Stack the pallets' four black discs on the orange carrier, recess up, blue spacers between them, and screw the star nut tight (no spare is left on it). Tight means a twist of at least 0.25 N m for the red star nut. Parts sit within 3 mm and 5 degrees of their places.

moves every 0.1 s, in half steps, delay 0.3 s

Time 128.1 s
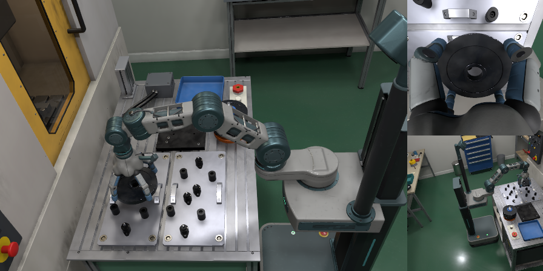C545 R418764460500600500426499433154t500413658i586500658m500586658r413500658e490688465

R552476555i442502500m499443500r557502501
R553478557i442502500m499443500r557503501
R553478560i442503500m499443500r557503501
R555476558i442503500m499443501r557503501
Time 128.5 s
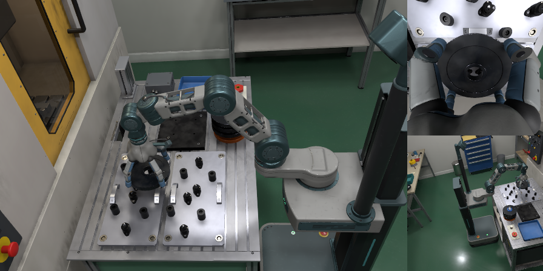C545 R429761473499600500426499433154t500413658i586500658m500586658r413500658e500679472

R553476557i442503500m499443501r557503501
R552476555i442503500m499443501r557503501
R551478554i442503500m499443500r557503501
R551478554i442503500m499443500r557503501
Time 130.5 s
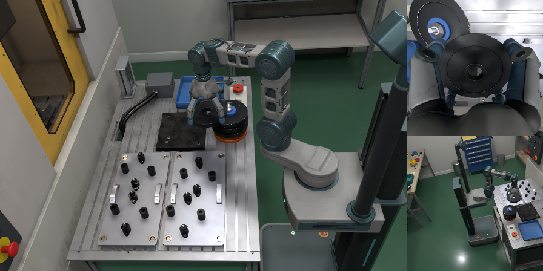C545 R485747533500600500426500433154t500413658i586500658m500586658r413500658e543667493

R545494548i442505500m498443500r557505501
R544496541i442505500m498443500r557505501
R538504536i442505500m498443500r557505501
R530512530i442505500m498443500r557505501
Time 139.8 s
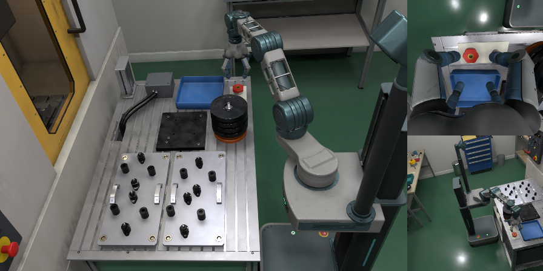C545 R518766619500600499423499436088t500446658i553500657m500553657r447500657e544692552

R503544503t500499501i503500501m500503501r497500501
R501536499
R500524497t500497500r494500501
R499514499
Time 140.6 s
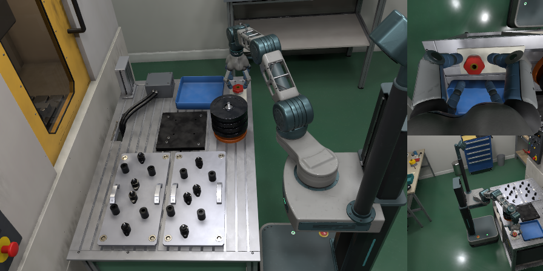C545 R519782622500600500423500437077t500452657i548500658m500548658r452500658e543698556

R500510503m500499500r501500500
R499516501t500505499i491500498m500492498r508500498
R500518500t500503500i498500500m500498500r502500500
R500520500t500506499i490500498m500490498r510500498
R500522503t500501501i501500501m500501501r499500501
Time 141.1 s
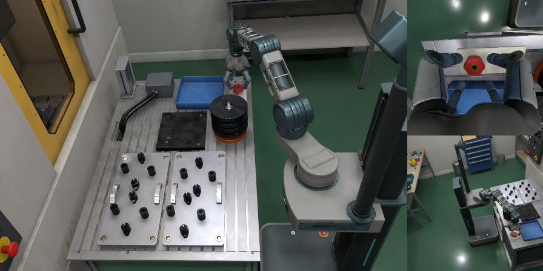C545 R519783622500600500423500437077t500452657i547500658m500547658r453500658e543698557

R500522503
R500520500i502500501m500502501r498500501
R500516500i501500500m500501500r499500500
R500512500t500501500i501500500
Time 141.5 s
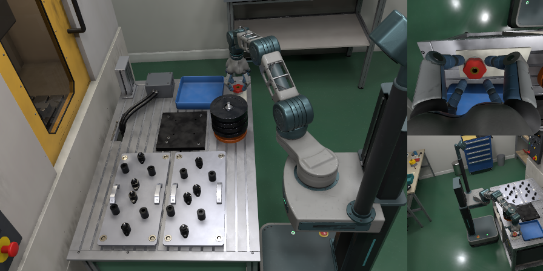C545 R519788622500600500423500437065t500457657i540500657m500541656r459500656e542700558

R500506500
R500502500
hold
hold
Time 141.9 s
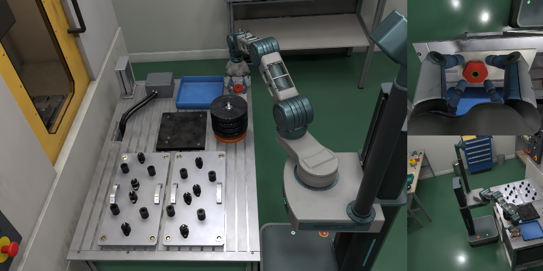C545 R519791623500600500423500437068t500456658i543500658m500543657r457500657e542702559

Rt500505500i495500500m500496500r504500500
hold
Rt500505500i495500500m500496500r504500500
Rt500505500i495500500m500496500r504500500
Rt500505500i495500500m500496500r504500500
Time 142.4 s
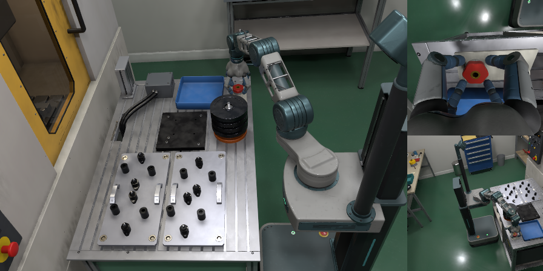C545 R519792623500600500423500437064t500459658i541500658m500542657r458500657e542702559

Rt500505500i495500500m500496500r504500500
Rt500501500i498500500m500496500r504500500
Ri500500499m500500501r504500501
Rt500502499i498500499m500499500r501500500
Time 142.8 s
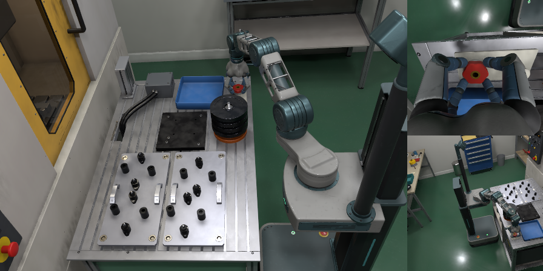C545 R519792623500600500423500437053t500465658i536500658m500537657r463500657e542702559

Rt500510497i486500496m500488496r511500496
Rt500517493i475500490m500476490r522500490
Rt500521491i468500485m500469486r529500486
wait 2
R500494500
R501488499i470500486
R500478500
R500470500
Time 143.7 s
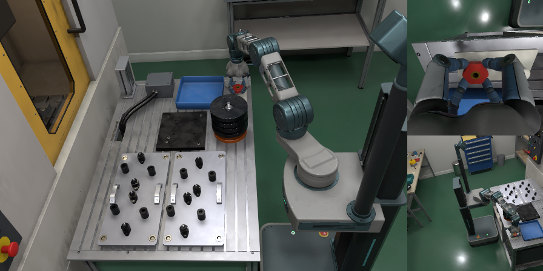C545 R519792623500600500423500437048t500468657i533500657m500535657r467500657e542702559

R500460500
R501454499
R500448500
R500444500
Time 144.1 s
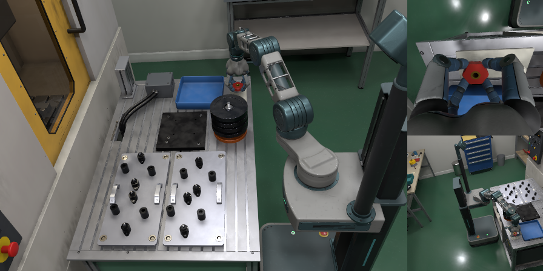C545 R519788623500600500423500437048t500468657i533500657m500535657r467500657e542700558

R499440496
R499438490500496500500
R497440483500490500500
R496444476497486500500
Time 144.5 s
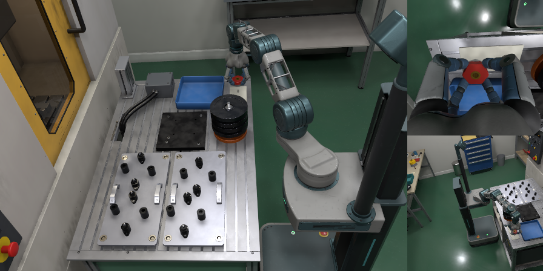C545 R519777623500600500423500437048t500468657i533500657m500535657r467500657e543697556

R494448469497482500500
R495452463500478500500
R493454456500476500500
R493456453500474500500
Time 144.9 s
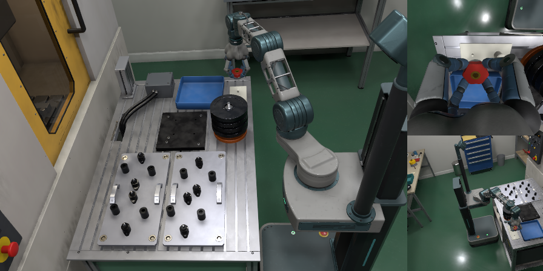C545 R518764619500600500427500432048t500468657i534500657m500535657r467500657e544692552

R492460452500470500500
R490462450499468499500
R489466449499466499500
R489470449500464500500
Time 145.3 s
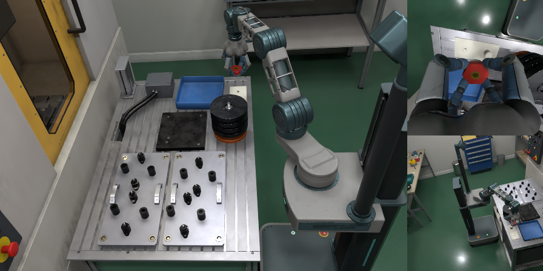C545 R517755610500600500440500420048t500468657i533500657m500535657r467500657e545683544

R490474445500464500500
R489478441497464500500
R486484441497464500500
R488490442500466500500
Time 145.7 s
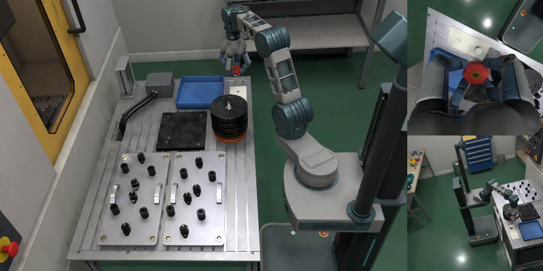C545 R515748600500600501462501407048t500468657i533500657m500535657r467500657e546677535

R489494441500466500500
R490496439499468499500
R489498441499470499500
R488498439500472500500t500519492m501470486
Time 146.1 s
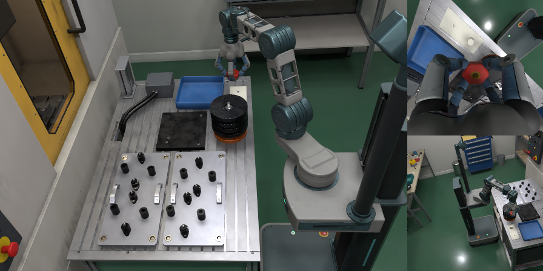C545 R512744587500600500488500401048t500468657i533500657m500535657r467500657e549672525

R488498439499474501500
R489498441497476500500
R490498442499480499500
R489500443500484500500
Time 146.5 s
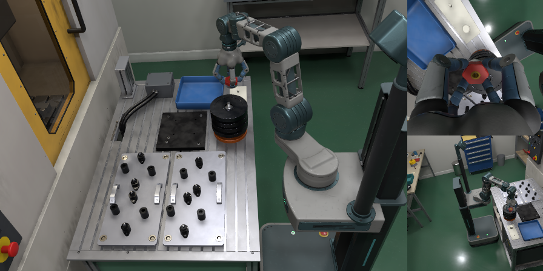C545 R510744574500600501512501401048t500468657i533500657m500535657r467500657e551669516

R490506450500490500500
R492512460499494499500m501470485
R494520475m501470485
R497524486m501470486
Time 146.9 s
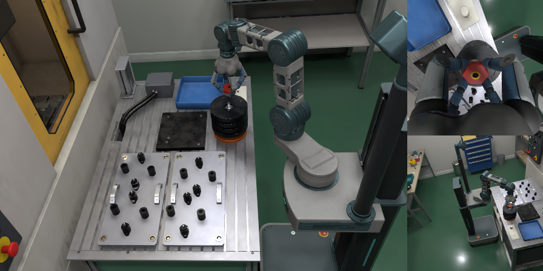C545 R507744561500600501527501404048t500468657i533500657m500534657r467500657e555667508

R499520496m501470486
R499512499m501470486
Rm501470486
Rm501470486
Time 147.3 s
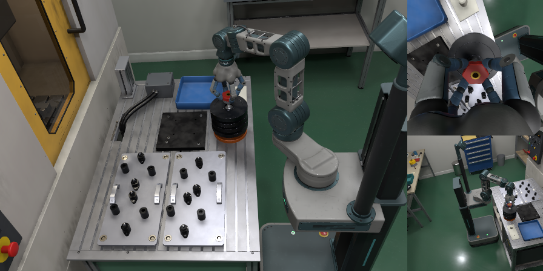C545 R506748555500600500529500404048t500468657i533500657m500534657r467500657e555667505

Rm502470486
Rm502470486
Rm502470485
R500500500m502470485
Rm502470485r528500486
R499500501m502470485
R499500501t500519493m502470486
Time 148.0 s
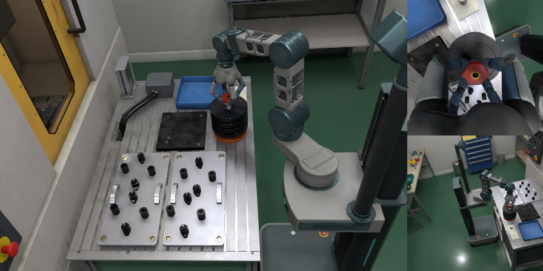C545 R506750555500600500529500404048t500468657i533500657m500534657r467500657e555667505

R499502501m502470486
R500502500m502470486
Rm502470485
R500500500m502470485
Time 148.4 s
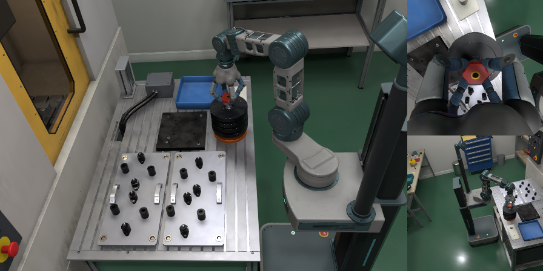C545 R505751555500600500529500404048t500468657i534500657m500534657r467500657e554667506

R500502500m502470485
Rm502470485
R501500499m502470485
R501500499m502470485
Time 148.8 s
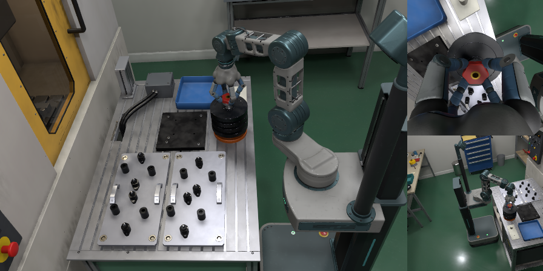C545 R505751555500600500529500404048t500468657i534500657m500534657r467500657e554667506

R500502500m502470485
Rm502470485
R499502499m502470485
Rm502470485
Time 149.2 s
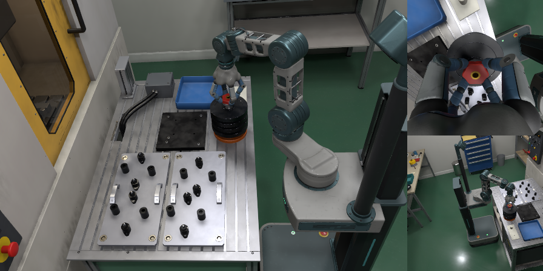C545 R506752555500600500529500404048t500468657i534500657m500534657r467500657e554667506

R500500500m502470485
R500502500m502470485
Rm502470485
R500500500m502470485
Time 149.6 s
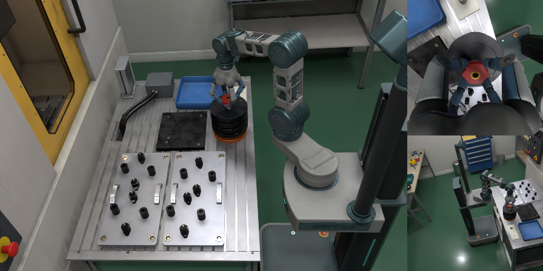C545 R505752555500600500529500404048t500468657i534500657m500534657r467500657e554667506

R500500500m502470485
R501502501m502470485
R501502499m502470485
Rm502470485
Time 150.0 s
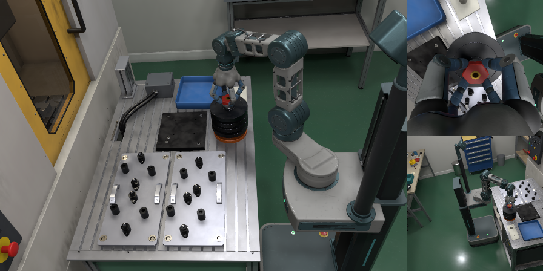C545 R505753555500600500529500404048t500468657i534500657m500534657r467500657e554667506

R500500500m503470485
Rm503470485
R500502500m503470485
R500502500m503470485
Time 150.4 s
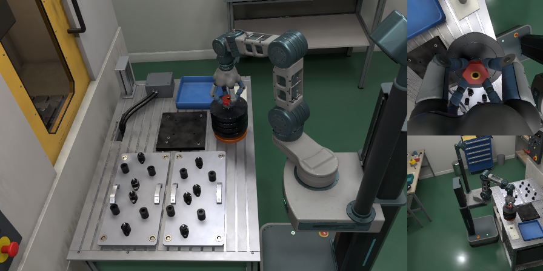C545 R506753555500600500529500404048t500468657i534500657m500534657r467500657e554667506

R500502500m503470485
Rm503470485
R501502499m503470485
Rm503470485
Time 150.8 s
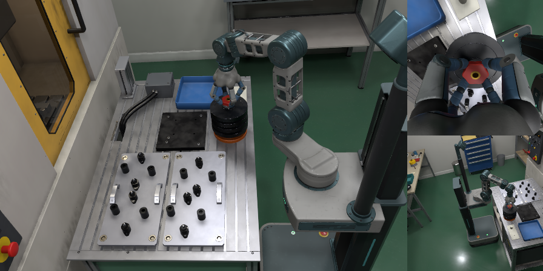C545 R505754555500600500529500404048t500468657i534500657m500534657r467500657e554667506

R500502500m503470485
Rm503470485
R500498500m503470485
Rm503470485
Rm503470485
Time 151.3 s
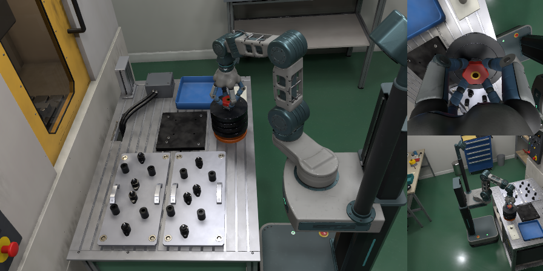C545 R506754555501600500529500404048t500468657i534500657m500534657r467500657e554667506

Rm503470485
Rm503470485
Rm503470485
R500500500499502501500m503470485
R500500500499512501500m503470485
R500502500500526500500m503470485
R500502500500542500500m503470485
R501502501500558500500m503470485
R501502501500570500500m503470485
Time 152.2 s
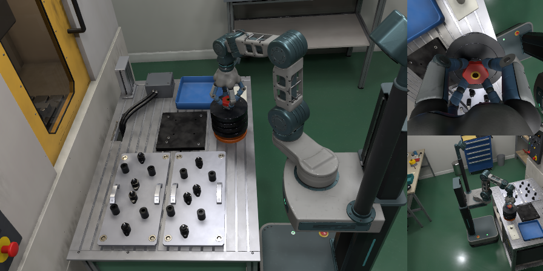C545 R506755555500600500523500403048t500468657i534500657m500534657r467500657e554667506

R501502501500578500500m503470485
R501500501499580501500m503470485
R501500499499580501500m503470485
R501502499500580500500m503470485
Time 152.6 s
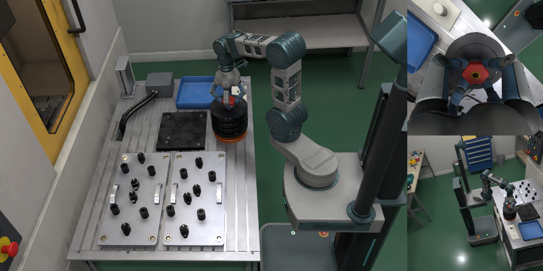C545 R506755555500600500479500402048t500468657i533500657m500534657r467500657e552667505

R501502499499580499500m503470485
R501500499499580499500m503470485
R501502499500580500500m503470485
R501502499501580501500m503470485
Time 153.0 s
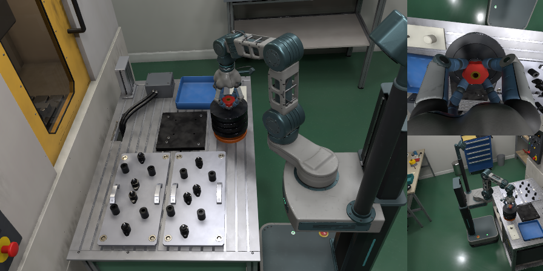C545 R506755555500600500427500432048t500468657i533500657m500534657r467500657e550667502

R501500499500580500500m503470485
R501500499500582500500m503470485
R501500499500582500500m503470485
R501502499500580500500m503470485
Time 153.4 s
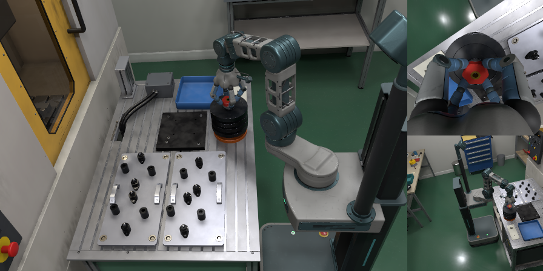C545 R506755555500600500401500485048t500468657i533500657m500534657r467500657e547667500

R501502499500580500500m503470485
R501500499500580500500m503470485
R501500499500580500500m503470485
R500500500500580500500m504470485
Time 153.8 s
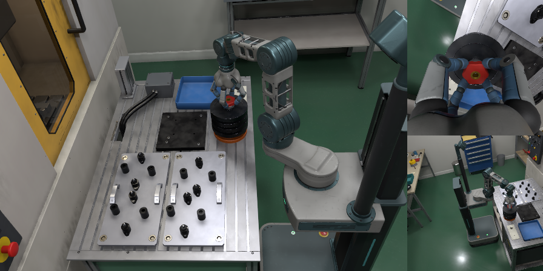C545 R506755555500600500410500544048t500468657i533500657m500534657r467500657e544667498

R500502500500580500500m504470485
R500502500500580500500m504470485
R500500500501580499500m504470485
R500500500501580499500m504470485
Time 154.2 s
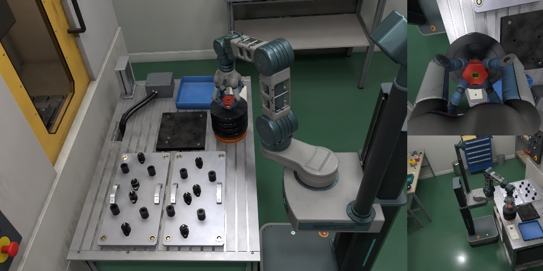C545 R506755555500600499451500587048t500468657i534500657m500534657r467500657e542667497

R500500500500580500500m504470485
R500502500500580500500m504470485
R500502500501580499500m504470485
R500500500501582499500m504470486
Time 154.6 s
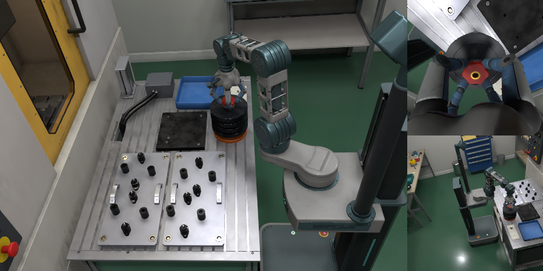C545 R506755555500600500509500600048t500468657i534500657m500534657r467500657e539667495

R500500500500582500500m504470485
R500500500500580500500m504470485
R500502500500580500500m504470485
R500502500500580500500m504470486
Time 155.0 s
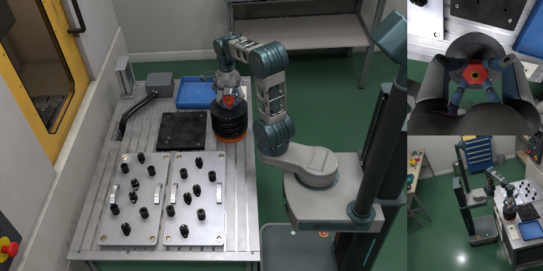C545 R506755555500600500565500576048t500468657i534500657m500534657r467500657e537668494

R500500500500580497500m504470486
R500500500500580497500m504470486
R500502500500578500500m504470485
R500502500500570500500m504470485
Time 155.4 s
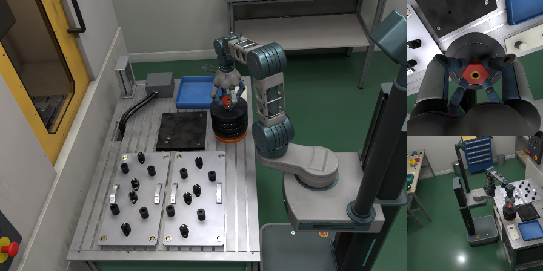C545 R505755555499600500596501526048t500468657i534500657m500534657r467500657e536668493

R500500500500560500500t501518493m504470485
R500500500499546499500m504470486
R500502500499532499500m504470486
R500502500500516500500i469500486m504470485
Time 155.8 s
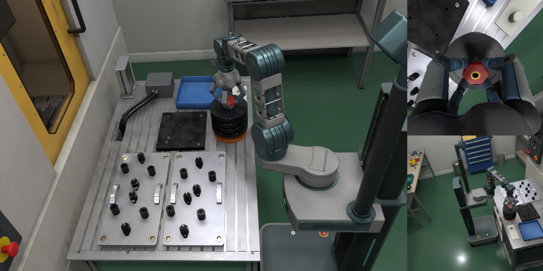C545 R505755555500600500596500472048t500468657i533500657m500534657r467500657e534668492

Rm504470485
Rm504470485
Rm504470486
R500498500500500500500m504470485
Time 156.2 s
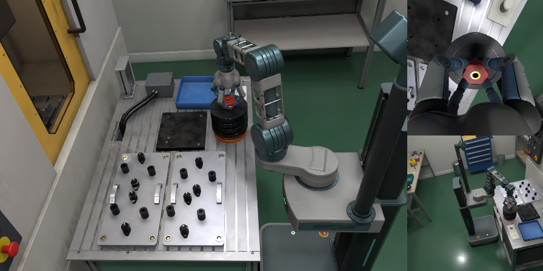C545 R505755555500600500588500453048t500468657i533500657m500534657r467500657e534669492

Rm504470485
Rm504470486
Rm504470486
R500500500t500515494i475500489m503475489r523500490
Rt500506498i490500497m501490497r509500497
Rt500499500i501500500m500501500r499500500
R500502500t500497500i503500500m500503500r497500500
Rt500495500i505500500m500504500r496500500
Rt500489500i510500500m500510500r490500500
Rt500491500i508500500m500508500r492500500
Rt500495500i505500500m500504500
R500500500500498500500
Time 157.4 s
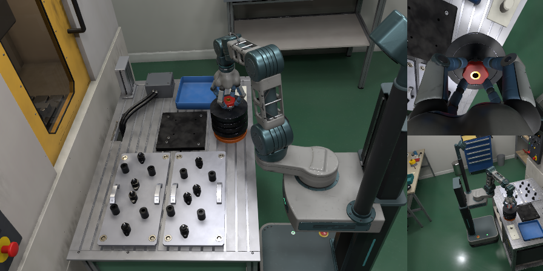C545 R505755555500600500588500453055t500464657i537500657m500538657r463500657e534669492

R500500500500486500500
R500498500500472500500
R500498500500452500500
R499500499500434500500
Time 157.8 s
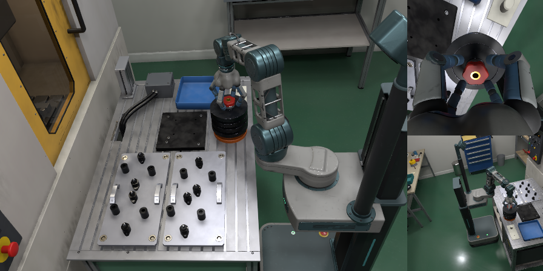C545 R505755555500600500589500454070t500456657i544500657m500545657r456500657e534669492

R499500499500420500500
R501500499500408500500
R501500499500402500500
R500500500500402500500
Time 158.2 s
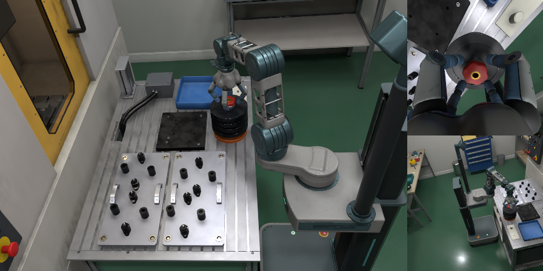C545 R505755555500600500599500486070t500456657i544500657m500544657r456500657e535668492

R500500500500402500500
R501500499500402500500
R501500499500402500500
R500500500499402499500
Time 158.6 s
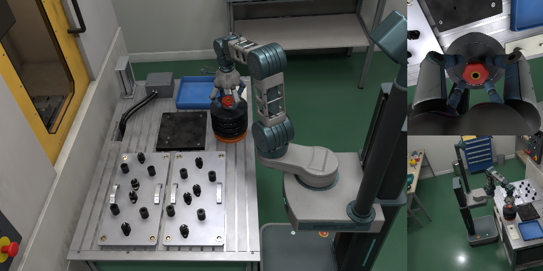C545 R505755555500600500584500554070t500456657i544500657m500544657r456500657e536668493

R500500500499402499500
R500500500500402500500
R501500499500402500500
R503500500500402500500
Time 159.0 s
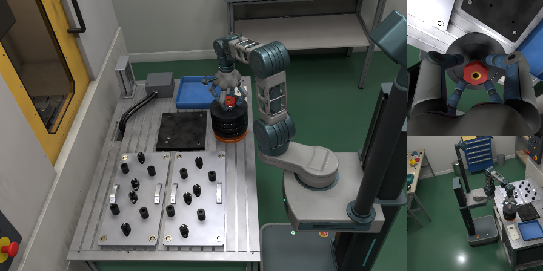C545 R506755555500600500526500597070t500456657i544500657m500544657r456500657e538668494

R501502501500402500500
R501500501500402500500
R500500500500404500500
R500500500500404500500
